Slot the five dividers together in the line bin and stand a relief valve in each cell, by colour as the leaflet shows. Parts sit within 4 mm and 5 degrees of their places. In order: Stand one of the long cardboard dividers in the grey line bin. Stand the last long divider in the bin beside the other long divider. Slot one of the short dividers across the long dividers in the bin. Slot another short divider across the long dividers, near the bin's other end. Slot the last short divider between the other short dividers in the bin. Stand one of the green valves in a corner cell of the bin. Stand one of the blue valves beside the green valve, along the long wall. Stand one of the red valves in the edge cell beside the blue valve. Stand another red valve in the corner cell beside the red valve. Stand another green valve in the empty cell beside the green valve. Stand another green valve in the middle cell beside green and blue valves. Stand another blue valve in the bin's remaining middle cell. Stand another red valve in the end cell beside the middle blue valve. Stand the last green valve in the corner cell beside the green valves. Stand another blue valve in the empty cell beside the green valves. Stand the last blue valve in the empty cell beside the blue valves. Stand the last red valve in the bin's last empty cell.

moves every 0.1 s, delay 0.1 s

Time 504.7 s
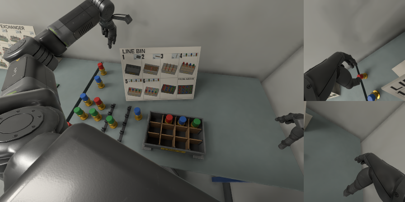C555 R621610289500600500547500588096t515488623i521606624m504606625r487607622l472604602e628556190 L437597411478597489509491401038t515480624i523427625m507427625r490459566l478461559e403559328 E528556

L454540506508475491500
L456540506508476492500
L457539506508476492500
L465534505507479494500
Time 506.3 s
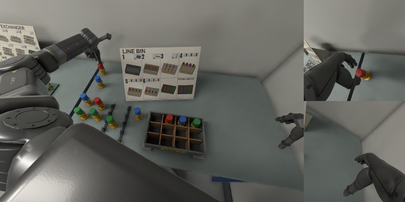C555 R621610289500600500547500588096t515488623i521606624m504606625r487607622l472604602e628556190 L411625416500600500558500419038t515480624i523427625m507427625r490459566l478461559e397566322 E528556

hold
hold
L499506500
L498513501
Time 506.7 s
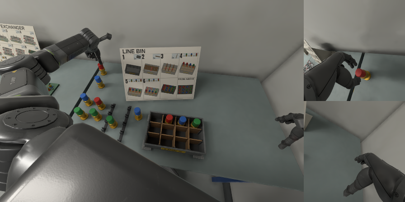C555 R621610289500600500547500588096t515488623i521606624m504606625r487607622l472604602e628556190 L411626416500600500558500419038t515480624i523427625m507427625r490459566l478461559e397566322 E528556

L498518501
L499517500
L500514499
L499510499
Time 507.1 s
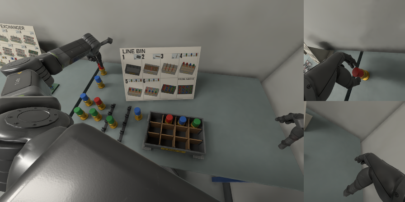C555 R621610289500600500547500588096t515488623i521606624m504606625r487607622l472604602e628556190 L411633416500600500558500419038t515480624i523427625m507427625r490459566l478461559e399568322 E528556

hold
L500501499
hold
hold
L500499499
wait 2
Lt500495500i500505500m500505500
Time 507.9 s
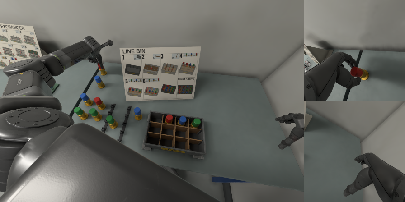C555 R621610289500600500547500588096t515488623i521606624m504606625r487607622l472604602e628556190 L410634416500600500558500419038t515480624i523427625m507427625r490459566l478461559e399569323 E528556

Lt500490500i500510500m500510500
Lt501493499i500502499m499503499r500500499
Lt500502500i501500500m499500500r500501500
Lt501493499i500504500m500504499r500500499
Lt502480495i499511498m500511497r500500497l501499498
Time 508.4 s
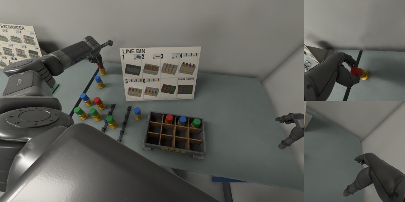C555 R621610289500600500547500588096t515488623i521606624m504606625r487607622l472604602e628556190 L410634416500600500558500419029t515476624i524431625m506432625r490460566l478461559e399569323 E528556

Lt503469489i498516495m500516494
Lt503469488m499515494r500500497l501499497
Li498515495m499516494r500500497
Lt503470489l500500498
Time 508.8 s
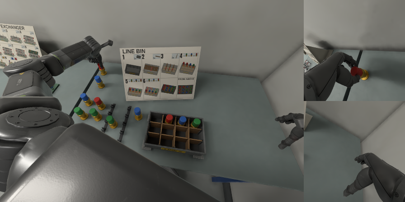C555 R621610289500600500547500588096t515488623i521606624m504606625r487607622l472604602e628556190 L410634416500600500558500419023t515473624i524435625m506434625r490459563l479460556e399569323 E528556

L500495499t503472490i497514496m500515494r500500497l500500498
L500488499t503474491i497513496m500514495l500500498
L501477499500504500500t502477492i498511497m499512495r500499497l500499498
L503464499500511500500t502479493i498510497m499511496l500499498
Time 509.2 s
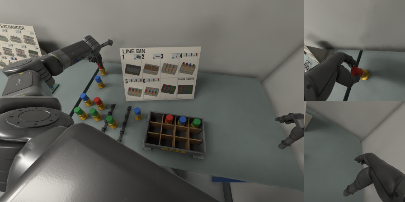C555 R621610289500600500547500588096t515488623i521606624m504606625r487607622l472604602e628556190 L410632416500600500558500418024t515473624i524434625m507434625r490459559l479460554e398568322 E528556

L507451498500518500500t502481494r500499498l500499498e485477493
L513442496500523500500i498509497m500510496r500499498l500499498
L519440494500524500500t502482495
L524441494500524500500r499499499
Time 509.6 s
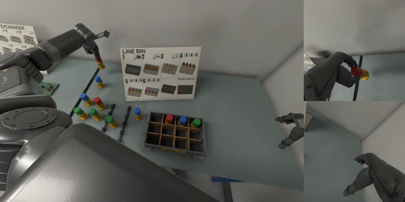C555 R621610289500600500547500588096t515488623i521606624m504606625r487607622l472604602e628556190 L414614416500600500536500407024t515473624i523434625m506434625r490458557l478458551e392559319 E528556

L528444494500524500500t502480494i499510497m500511496r499499499
L532446493499523501500t502478493i499510497
L535449492499522501500t502477493i499511497m500512496
L538449492499522501500t502476492m500512495
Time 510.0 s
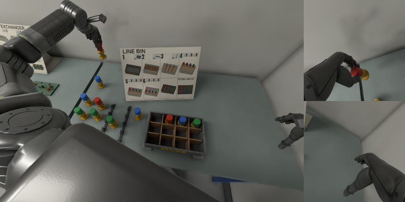C555 R621610289500600500547500588096t515488623i521606624m504606625r487607622l472604602e628556190 L425593413498600500505500400024t515473624i524434625m506434625r490457556l478458551e392556319 E528556

L540450490499522500500
L542452489499522500500
L543455485499523500500t502477493
L544459482499525499500e516492514
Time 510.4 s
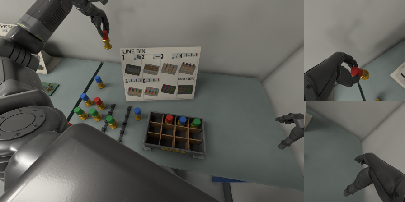C555 R621610289500600500547500588096t515488623i521606624m504606625r487607622l472604602e628556190 L440574409497600499475498403024t515473624i524434625m506434625r490457556l478458551e398554325 E528556

L545465476499527499500e513491511
L545471469498528498500t502478493i498510497m500511495
L545479462496529497500t501479494m500511496
L542488458495530496500
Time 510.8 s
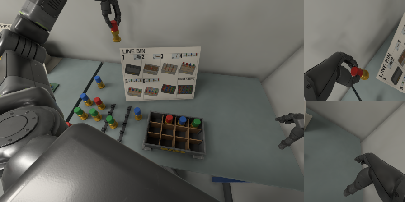C555 R621610289500600500547500588096t515488623i521606624m504606625r487607622l472604602e628556190 L458561399498600498441497419024t515473624i524435625m507434625r490457556l478458551e403551329 E528556

L539499455494530496500
L535507453493528497500t502480494i498509498
L533513451493528498500m499510496
L532516450493528498500
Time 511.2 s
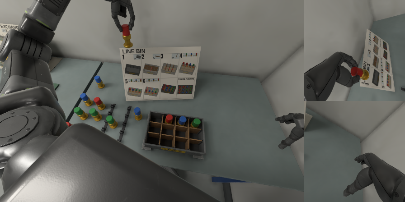C555 R621610289500600500547500588096t515488623i521606624m504606625r487607622l472604602e628556190 L473562382500600490414495449024t515473624i524434625m507434625r490457556l478458551e405554330 E528556

L530519449494527498500
L529521448496527499500t502481494
L527524448498528499500e504510501
L526526448500528499500
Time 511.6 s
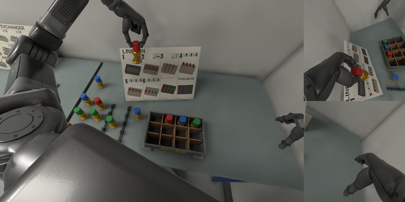C555 R621610289500600500547500588096t515488623i521606624m504606625r487607622l472604602e628556190 L485569362497599485401494484024t515473624i524434626m506434625r490457556l478458551e406558331 E528556

L524528448501528499500
L523530448503528498500
L521531449504528497500
L518533450504528496500
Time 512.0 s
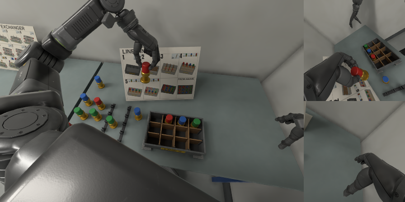C555 R621610289500600500547500588096t515488623i521606624m504606625r487607622l472604602e628556190 L494581342493599491403496523024t515473624i524434626m506434625r490457556l478458551e409564331 E528556

L516537452504528495500
L515540456503529495500
L513542463503527495500
L510542472502525496500
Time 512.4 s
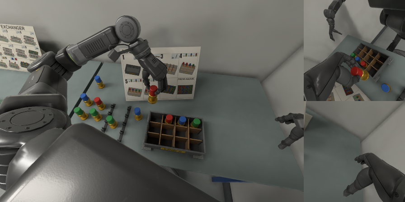C555 R621610289500600500547500588096t515488623i521606624m504606625r487607622l472604602e628556190 L501596324497600498419499558024t515473624i524434626m506434625r490457556l478458551e413574331 E528556

L506535483501519497500
L502525492500512499500
L500516498500506500500
L499511500
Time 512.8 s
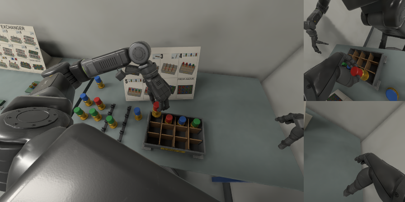C555 R621610289500600500547500588096t515488623i521606624m504606625r487607622l472604602e628556190 L503610318500600500434500575024t515473624i524434626m506434625r490457556l478458551e416580330 E528556

L499507500
hold
hold
hold
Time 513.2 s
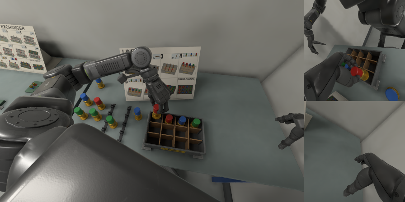C555 R621610289500600500547500588096t515488623i521606624m504606625r487607622l472604602e628556190 L503612318500600500435500576024t515473624i524434626m506434625r490457556l478458551e416581330 E528556

Lt501481494i499510497m500511496
hold
hold
hold
hold
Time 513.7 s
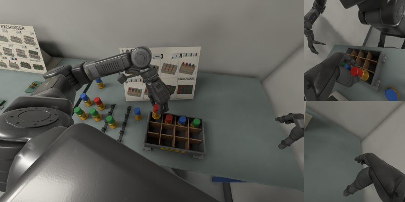C555 R621610289500600500547500588096t515488623i521606624m504606625r487607622l472604602e628556190 L503612318500600500435500576024t515473624i524435625m506434625r490457556l478458551e416581330 E528556

L498499500
hold
hold
hold
L499508500
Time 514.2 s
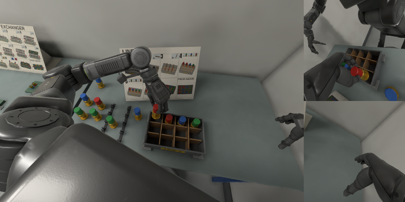C555 R621610289500600500547500588096t515488623i521606624m504606625r487607622l472604602e628556190 L503613318500600500435500576024t515473624i524435625m506434625r490457556l478458551e416580329 E528556

L499519500499500499500
L499532500e495508493
L499538499
L499535499
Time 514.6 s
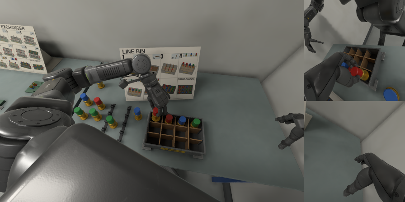C555 R621610289500600500547500588096t515488623i521606624m504606625r487607622l472604602e628556190 L503624319500600499435501576024t515473624i524435625m506434625r490457556l478458551e414584327 E528556

L499528499
L499517500
L500511501
L500504500
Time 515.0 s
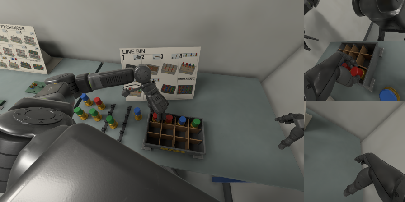C555 R621611289500600500547500588096t515488623i521606624m504606625r487607622l472604602e628556190 L503633319501600499435501576024t515473624i524435625m506434625r490457556l478458551e414587325 E528556

hold
hold
L499499500
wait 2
R500499499 L499500500t500490498i499505499m500506498
R501499498 L499501500t500501500i500501500m500501500
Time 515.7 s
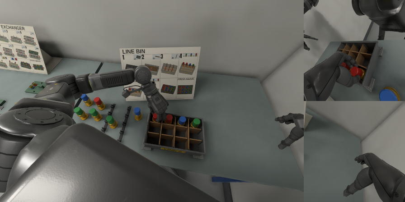C555 R621611289500600500547500588096t515488623i521606624m504606625r487607622l472604602e628556190 L503633319501600499435501576024t515474624i524435625m506434625r490457556l478458551e414587325 E528556

L499500500i500499500m500499500
R500499498 L499499500t500501500i500498500m500498500
L499493500t500501500i500497500m500498500
R499499500 L498486502t500502500i500497500m500497500
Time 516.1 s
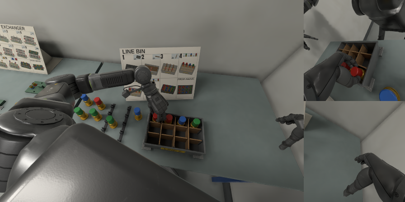C555 R621611288500600500547500588096t515488623i521606624m504606625r487607622l472604602e628556190 L503633319501600499435501576029t515476624i524432626m506432626r490457556l478458551e414587325 E528556

L494474507500498500500t500505500i500495500m500495500r500501504l501502502
L489466513500496500500t500504500l500501503
L482464523500494500500t500502500i499497500r500502507l501502506
L477470529500493500500l500500504
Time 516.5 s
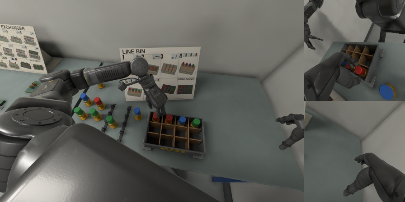C555 R621611288500600500547500588096t515488623i521606624m504606625r487607622l472604602e628556190 L499621323501600499432501573038t514480624i524427626m506427626r490459560l478460554e410581326 E528556

L479481526500493500500r500500503l500500502
L485492517500495500500r500500502l500500502
L493499508500497500500r500500502
hold
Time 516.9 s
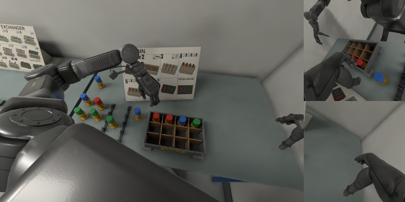C555 R621611288500600500547500588096t515488623i521606624m504606625r487607622l472604602e628556190 L493617331501600499426501568038t514480624i524427626m506427626r490459564l478460558e406577325 E528556

Lr500500502l500500501
hold
hold
Ll501501501 B498498504
B492493517
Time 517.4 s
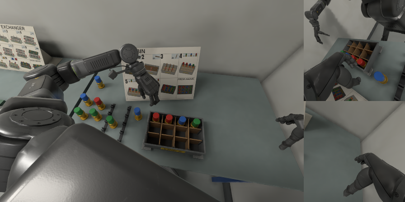C555 R621611288500600500547500588096t515488623i521606624m504606625r487607622l472604602e628556190 L493617331501600499426501567038t514480624i524427626m506427626r490460566l478460559e405577324 E528556

B484486534
B477478550
B473473560
B471471566
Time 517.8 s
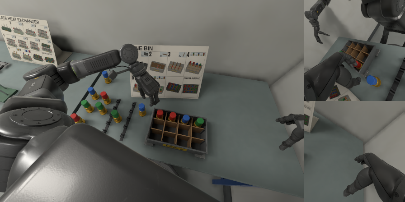C556 R621610287500600500547500588096t515488623i521606624m504606625r487607622l472604602e630555188 L493617330501600499426502567038t514480624i524427626m506427626r490460566l479461560e404577319 E528556

B471472565
B474475557
B480480546
B487488529
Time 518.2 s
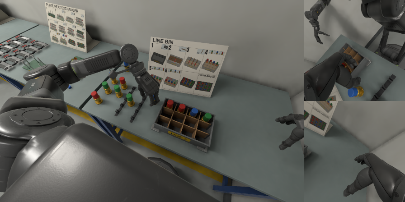C555 R621610289500600500547500588096t515488623i521606624m504606625r487607622l472604602e629556192 L493616332501600500426501567038t514480624i524427626m506427626r490460566l479461560e405577324 E528556

B495495512
hold
hold
hold
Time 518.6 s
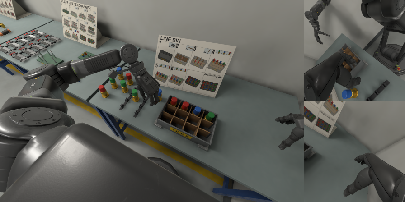C555 R621611289500600500547500588096t515488623i521606624m504606625r487607622l472604602e628556190 L493617332501600499426501567038t514480624i524427626m506427626r490460566l479461560e405577325 E528556

hold
hold
hold
hold
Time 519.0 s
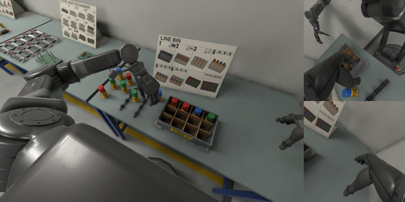C555 R621611289500600500547500588096t515488623i521606624m504606625r487607622l472604602e628556190 L493617331501600499426501567038t514480624i524427626m506427626r490460566l479461560e405577325 E528556

hold
L494498507500498500500t501501500i500498500m500498500
L487497515500495500500
L477501528500492500500i500499500
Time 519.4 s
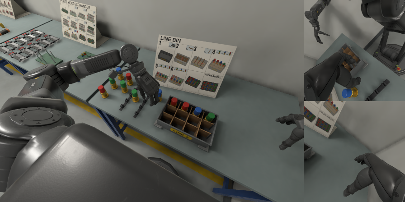C555 R621611288500600500547500588096t515488623i521606624m504606625r487607622l472604602e628556190 L492616333501600499425501566040t515480624i524426626m506426626r490460566l479461560e404576324 E528556

L470508537500490500500t500501500
L466512543500489501500
L466513543500489501500
L471513536501491501500
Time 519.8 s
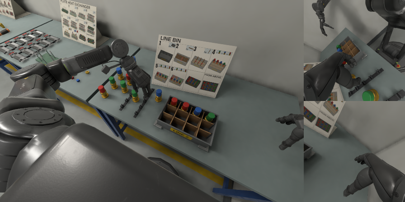C555 R621610289500600500547500588096t515488623i521606624m504606625r487607622l472604602e628556190 L481620347500600499417501555041t515481624i524425626m506425626r490460566l479461560e399573321 E528556

L478514527501492500500
L488513514
L495511506
L499507500
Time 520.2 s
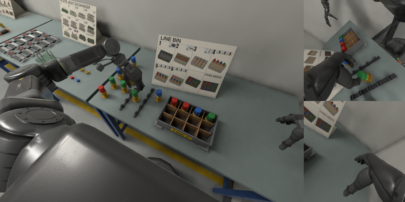C555 R621610288500600500547500588096t515488623i521606624m504606625r487607622l472604602e628556190 L473625357501600500412501548041t515481624i524425626m506425626r490460566l479461560e398573320 E528556

hold
hold
hold
hold
L500506500
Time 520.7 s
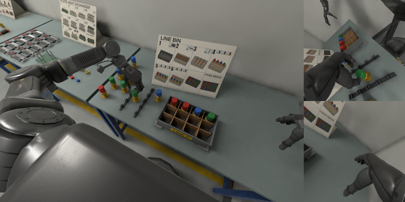C555 R621611288500600500547500588096t515488623i521606624m504606625r487607622l472604602e628556190 L473626357501600500412501548041t515481624i524425626m506425626r490460566l479461560e398573320 E528556

L500513501500500501500
L500518501
L500517501
L499515500
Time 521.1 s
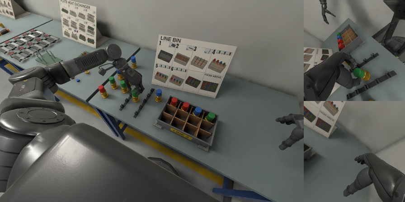C555 R621611288500600500547500588096t515488623i521606624m504606625r487607622l472604602e628556190 L473632357500600500412500548041t515481624i524425626m506425626r490460566l479461560e399576320 E528556

L499511499
hold
L500502499
hold
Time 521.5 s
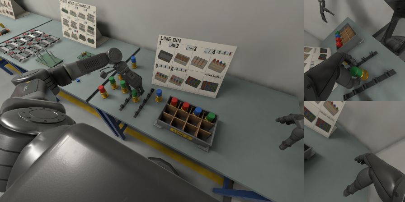C555 R621611288500600500547500588096t515488623i521606624m504606625r487607622l472604602e628556190 L473636357500600500412500548041t515481624i524425626m506425626r490460566l479461560e399577320 E528556

hold
hold
Lt500497500i500504500m500504500
Lt500491500i500509500m500509500
Lt500497500i500502500m500502500
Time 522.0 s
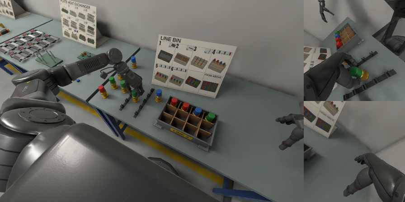C555 R621611288500600500547500588096t515488623i521606624m504606625r487607622l472604602e628556190 L473636357500600500412500548034t515478624i524429626m506429626r490460566l479461560e399577320 E528556

Lt501487497i499507498m500506497r500500498l500500498
Lt502477493i499511497m500510496r500500497
Lt503469489i499515496m500514495r500500497l501500497
Lt503472490r500500497
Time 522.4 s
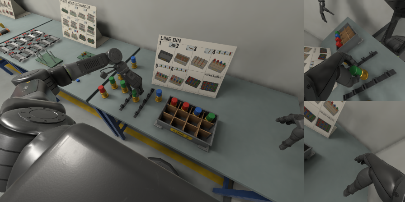C555 R621611288500600500547500588096t515488623i521606624m504606625r487607622l472604602e628556190 L473636357500600500412500548024t516472623i524433625m506433624r490460564l479461557e399577320 E528556

Lt503471489i498516495m499514495r500500497l501499497
L500498500m499515495r500500497
L500492500r500500497l500500498
L501484499t503472489r500499497l500500498
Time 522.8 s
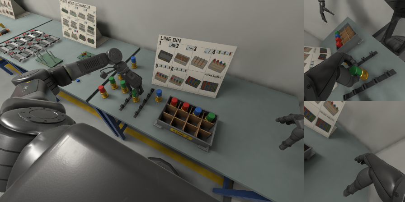C555 R621611288500600500547500588096t515488623i521606624m504606625r487607622l472604602e628556190 L473635357500600500412500548024t516472624i524433625m506433625r490460560l479460554e399577320 E528556

L504472497501504500500t502473490i498514496m500513495l500500498
L510464493501508500500t502474491m500512495r500499497l500499498e504490508
L524461487500513500500t502476491i498513496e514495514
L537464479499516500500t502477492m499511496r500499498l500499499e524502518
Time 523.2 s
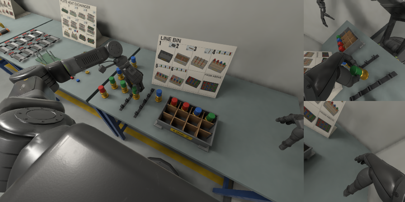C555 R621610288500600500547500588096t515488623i521606624m504606625r487607622l472604602e628556190 L477623355500600501417499556024t516472624i524433625m506433625r490459557l478460552e401574322 E528556

L547473474499517500500i498512497l500499499e533509521
L552480472500516500500t502478493r500499499
L554486471500515500500i498511497m500510496r499499499
L553488470500515500500t502479493
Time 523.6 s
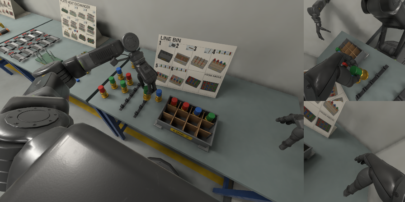C555 R621610288500600500547500588096t515488623i521606624m504606625r487607622l472604602e628556189 L496615345500600500431500573024t516472624i524433625m506433625r490458556l478459551e415578330 E528556

L552489470500515500500
L553489470500515499500t502480493
L553490470500515499500t502479493
L551490470500515499500i498512496
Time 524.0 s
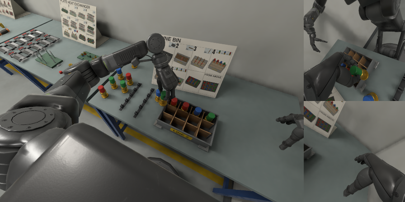C555 R621610288500600500547500588096t515488623i521606624m504606625r487607622l472604602e628556189 L517611333500600500448500585024t516472624i524433625m506433625r489457556l478459551e436581336 E528556

L552490469500515500500t501478493e559497506
L552490470500514500500e561494503
L552489470500515499500t502477492m500511496e562492499
L551490470500515499500t502476492
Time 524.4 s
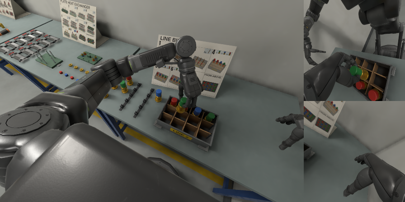C555 R621611288500600500547500588096t515488623i521606624m504606625r487607622l472604602e627556190 L538608321499600500466500594024t515472624i523433625m506433625r489457556l478459551e460580337 E528556

L551490469500515499500e562483492
L550493471500515500500i499513496e560477489
L545500474500515499500e555481485
L538508478500514499500
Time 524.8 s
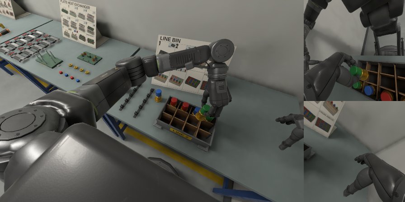C555 R621611288500600500547500588096t515488623i521606624m504606625r487607622l472604602e627556190 L558607310499600500487500599024t515472624i524434625m506433625r489457556l478459551e484573333 E528556

L524514486500510499500
L510515493501506499500
L501513498
L498509500500501499500
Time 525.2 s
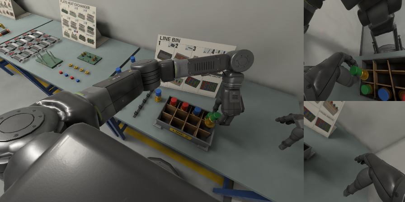C555 R621611289500600500547500588096t515488623i521606624m504606625r487607622l472604602e627556190 L564612306500600501497499600024t515472624i524434625m506433625r489457556l478459551e491574328 E528556

L498505500
L499501500500500500500
hold
hold
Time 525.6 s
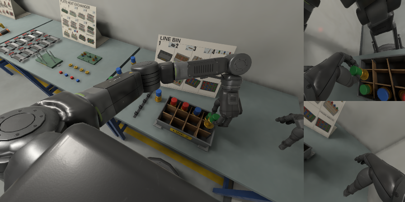C555 R621611289500600500547500588096t515488623i521606624m504606625r487607622l472604602e627556190 L565614306500600500497500600024t515472624i524434625m506433625r489457556l478459551e492574328 E528556

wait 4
L498498499
hold
hold
L498498500t503477492i498512496
hold
